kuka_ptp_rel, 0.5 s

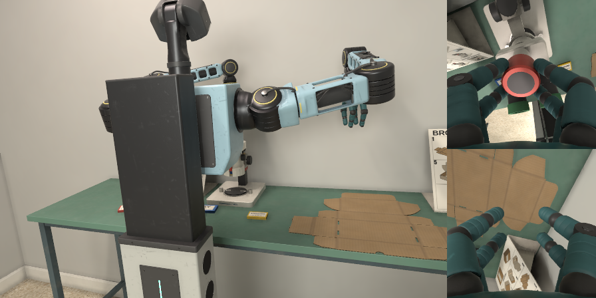R joints 131 77 -116 89 99 -105 -4, 440 -466 1099, 0 0 -100, 96 27 0, 40, tips 19 -28 131, 19 28 131, -19 28 131, -19 -28 131. L joints 107 9 -89 71 104 -99 133, 498 -3 1103, 1 0 -100, -34 -94 -1, 28, tips 19 21 130, 19 -22 131, -19 -23 131, -19 21 131. Torso joints 701. Base. Camera -748 -400 1262, 92 33 -20, 32 -94 -7

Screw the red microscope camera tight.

R: GRIP(40.0)
L: PTP_REL {A1 -0.81, A2 0.16, A3 1.20, A4 0.06, A5 -1.03, A6 -0.70, A7 -20.22}
L: GRIP(11.7)
L: SET_index({index_x 0.0, index_y 1.9, index_z -1.0})
L: SET_middle({middle_x 0.0, middle_y 2.7, middle_z -1.4})
L: SET_ring({ring_x 0.0, ring_y -2.7, ring_z -0.4})
